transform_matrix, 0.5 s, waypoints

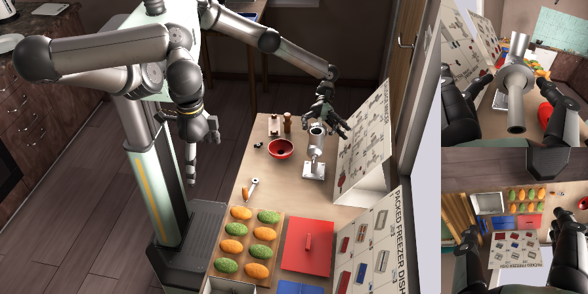R 310 -453 475, 0 0 -100, 0 100 0, 126, tips 0 -75 145, 23 74 147, 0 74 147, -23 74 147. L 565 77 146, -3 -100 -1, -99 3 14, 77, tips 0 49 145, 23 -103 129, 0 -46 146, -23 -102 129. Base. Camera 613 -1110 1154, -26 69 -67, 96 25 -11
right matrix: -1.000 -0.001 -0.002 0.310 -0.001 1.000 0.001 -0.453 0.002 0.001 -1.000 0.475; gripper: 0.126; thumb: 0.000 -0.075 0.145; index: 0.023 0.074 0.147; middle: 0.000 0.074 0.147; ring: -0.023 0.074 0.147
left matrix: 0.143 -0.989 -0.033 0.565 -0.016 0.031 -0.999 0.077 0.990 0.143 -0.011 0.146; gripper: 0.077; thumb: 0.000 0.049 0.145; index: 0.023 -0.103 0.129; middle: 0.000 -0.046 0.146; ring: -0.023 -0.102 0.129
base: 0.000 0.000 0.000

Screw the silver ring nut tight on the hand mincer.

right matrix: -1.000 -0.001 -0.001 0.310 -0.001 1.000 0.001 -0.453 0.001 0.001 -1.000 0.475
left matrix: -0.042 -0.999 -0.032 0.565 -0.009 0.032 -0.999 0.076 0.999 -0.041 -0.010 0.146; gripper: 0.055; thumb: 0.000 0.041 0.145; index: 0.023 -0.100 0.132; middle: 0.000 -0.026 0.145; ring: -0.023 -0.099 0.131
